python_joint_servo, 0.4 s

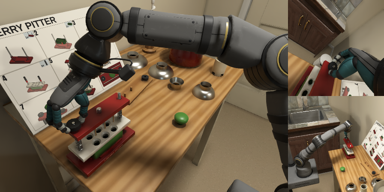R joints 38 40 74 75 -11 67 -52, 511 159 149, 0 -1 -100, 24 97 -1, 22, tips 12 22 104, 20 56 105, 5 56 105. Torso joints 388. Base. Camera 230 303 456, 45 -64 -62, -79 -61 5
arm.servo_j([0.660, 0.706, 1.289, 1.302, -0.189, 1.171, -0.902])
arm.gripper.move(0.022)
arm.move_thumb(0.012, 0.022, 0.104)
arm.move_index(0.020, 0.056, 0.105)
arm.move_middle(0.005, 0.056, 0.105)
torso.move(0.388)
base.move(0.000, 0.000, 0.000)

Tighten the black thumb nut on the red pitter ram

arm.servo_j([0.738, 0.275, 1.146, 1.633, -0.128, 0.759, -0.200])
arm.gripper.move(0.007)
arm.move_thumb(0.016, 0.039, 0.099)
arm.move_index(0.019, 0.049, 0.103)
arm.move_middle(0.005, 0.051, 0.103)
